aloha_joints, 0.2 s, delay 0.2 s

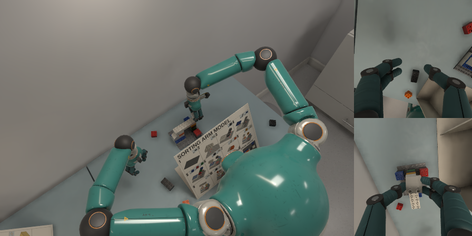R joints 119 45 -94 95 -72 76 79, 478 -47 965, 0 0 -100, -99 15 1, 25, tips 0 -20 145, 12 23 146, -12 23 146. L joints 123 87 -112 114 -75 70 -26, 433 315 953, 0 0 -100, 34 -94 0, 46, tips 0 32 146, 12 -31 147, -12 -31 147. Torso joints 452. Base. Camera 4 304 1932, 46 -24 -86, -59 -80 -9
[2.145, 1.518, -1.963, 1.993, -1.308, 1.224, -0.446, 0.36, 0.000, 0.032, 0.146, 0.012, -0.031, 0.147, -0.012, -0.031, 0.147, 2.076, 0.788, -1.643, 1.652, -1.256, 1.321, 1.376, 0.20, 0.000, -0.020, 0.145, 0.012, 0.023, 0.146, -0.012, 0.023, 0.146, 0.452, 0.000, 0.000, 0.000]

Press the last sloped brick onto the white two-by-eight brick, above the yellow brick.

[2.145, 1.519, -1.962, 1.994, -1.308, 1.224, -0.446, 0.36, 0.000, 0.032, 0.146, 0.012, -0.030, 0.147, -0.012, -0.031, 0.147, 2.035, 0.728, -1.651, 1.607, -1.296, 1.295, 1.304, 0.08, 0.000, 0.005, 0.133, 0.012, 0.002, 0.139, -0.012, 0.001, 0.139, 0.452, 0.000, 0.000, 0.000]
